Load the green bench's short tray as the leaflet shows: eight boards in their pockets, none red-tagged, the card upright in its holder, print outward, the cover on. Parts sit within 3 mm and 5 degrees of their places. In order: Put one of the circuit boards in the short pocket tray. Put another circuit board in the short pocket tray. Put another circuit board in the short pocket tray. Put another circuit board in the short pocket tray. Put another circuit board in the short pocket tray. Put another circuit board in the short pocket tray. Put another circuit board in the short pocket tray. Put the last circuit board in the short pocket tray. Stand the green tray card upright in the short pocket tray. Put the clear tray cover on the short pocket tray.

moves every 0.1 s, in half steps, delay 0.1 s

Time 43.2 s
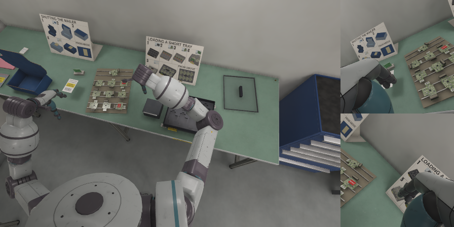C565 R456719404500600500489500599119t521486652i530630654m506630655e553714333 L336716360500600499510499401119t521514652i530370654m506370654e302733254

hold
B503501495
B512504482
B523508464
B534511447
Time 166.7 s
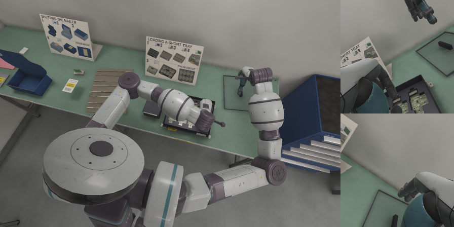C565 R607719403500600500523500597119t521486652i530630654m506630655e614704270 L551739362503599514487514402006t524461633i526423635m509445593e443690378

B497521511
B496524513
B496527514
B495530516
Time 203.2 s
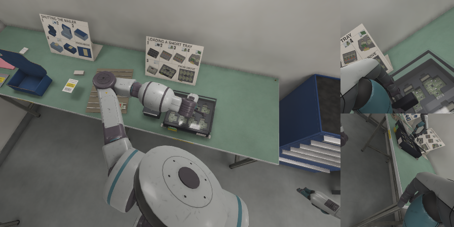C565 R682748239515598515431500572043t522514654i521601655m508555593e634643138 L533744371501600500474500403012t522460653i530427655m506427654e413683375

hold
L500498500501500502500
hold
hold
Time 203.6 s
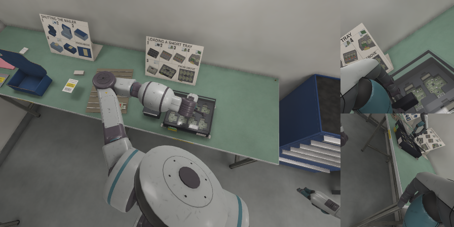C565 R682748239515598515431500572043t522514654i521601655m508555593e634643138 L532744371500600500474500403012t522460653i530428655m506427654e413683375

L500502500
L499504498499500503500
L495510498498500505500
L493512498498500507500
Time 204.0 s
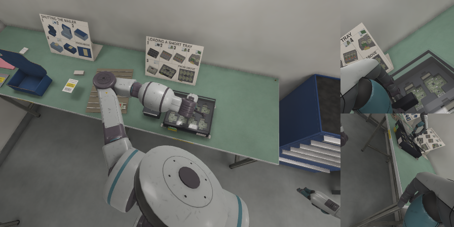C565 R682748239515598515431500572043t522514654i521601655m508555593e634643138 L532745371499600500474499403012t522460653i530428655m506427654e414684375

L493516498
L496516499499500504500
L497516499
L499514498
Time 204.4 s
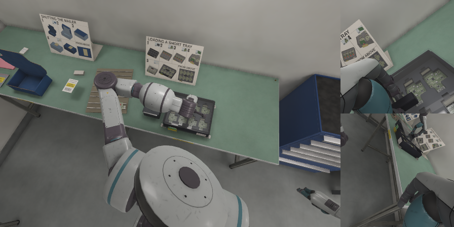C565 R682748239515598515431500572043t522514654i521601655m508555593e634643138 L531748371495600499474498403012t522460653i530428655m506427654e414685375

L502512499
L503508501
L503504503
L506500504
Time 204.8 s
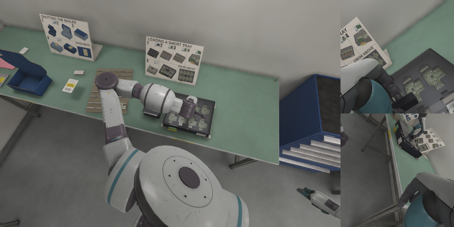C565 R682748239515598515431500572043t522514654i521601655m508555593e634643138 L531751371495600499474497403012t522460653i530427655m506427654e415686375

L508498504e510494503
L508498504e510494503
L508500504e510494503
L505502502
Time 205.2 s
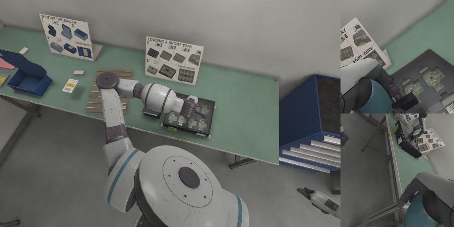C565 R682748239515598515431500572043t522514654i521601655m508555593e634643138 L532751372495600499474497403012t522460653i530427655m506427654e416686376

L503504501501500497500
L500506500502500495500
L497508499504500494500
L497508499
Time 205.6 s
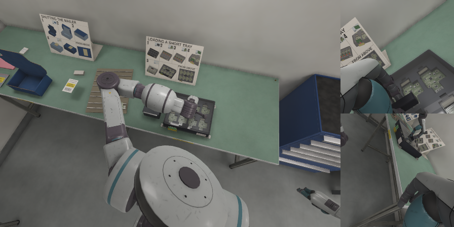C565 R682748239515598515431500572043t522514654i521601655m508555593e634643138 L533753372496600499474498403012t522460653i530428655m506427654e416686375

L497508499503500497500
L497506499
L497504499
hold
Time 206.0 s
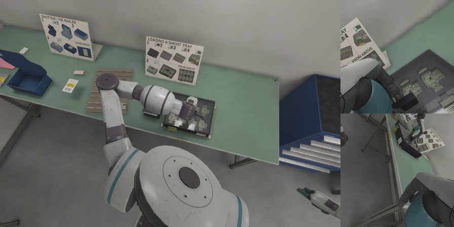C565 R682749239515598515431500572043t522514654i521601655m508555593e634643138 L532754372499600502474501403012t522460653i530428655m506427654e415688375

hold
L500500500
L500500500502500499500
hold
hold
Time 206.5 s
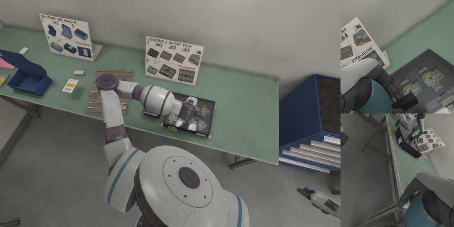C565 R682748239515598515431500572043t522514654i521601655m508555593e634643138 L532755372499600502474502403012t522460653i530428655m506427654e415688375

hold
L500502500t502488497i500508498m500503499
Lt501500500i500501500m500501500
Lt500501500i500499500m500499500
hold
Lt500500499i500499500m500499500
Lt500501500i500499500m500499500
Lt500504500i500495500m500494500
Lt500509500i500489499m500490499
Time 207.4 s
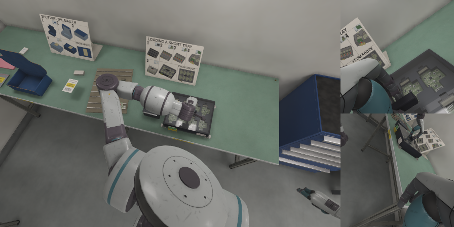C565 R682749239515598515431500572043t522514654i521601655m508555593e634643138 L532755372499600502474502403017t522462652i530425655m506425655e414689375

Li500489500m500490500
Lt500505500i500493500
Lt499501500i500498500
hold
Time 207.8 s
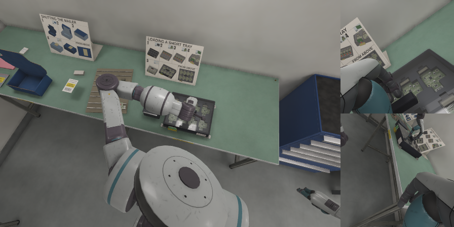C565 R682748239515598515431500572043t522514654i521601655m508555593e634643138 L532755372499600502474502403036t522471653i530414655m506414654e414689375

L500496500t500499501
L500490500
L500478500
L499464498
L500448494e499472503
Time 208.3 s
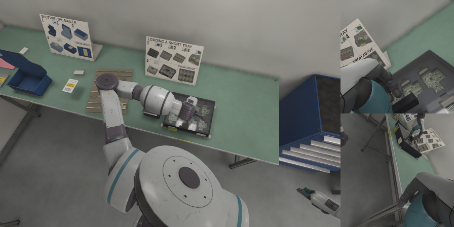C565 R682748239515598515431500572043t522514654i521601655m508555593e634643138 L532753372499600502474502403036t522470654i530414655m506414654e414688375

L497434486e503460503
L493422475
L491416463
L489414459
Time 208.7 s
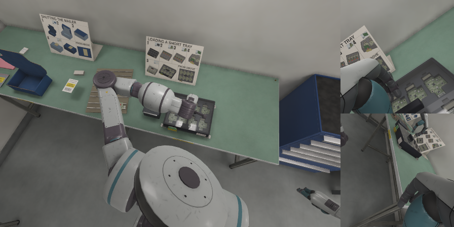C565 R682749239515598515431500572043t522514654i521601655m508555593e634643138 L532741369499600502474502403036t522470654i530414655m506414654e414681375

L489422459e511458502
L492438467e505458502
L496458476
L498476488
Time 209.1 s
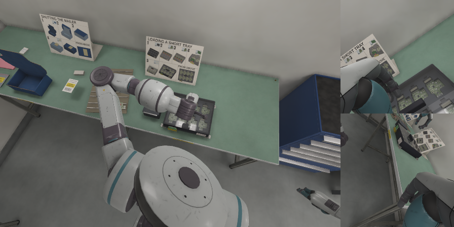C565 R682748239515598515431500572043t522514654i521601655m508555593e634643138 L530725362500600503474502403036t522470654i530414655m506414654e415673376

L499492496
hold
hold
hold
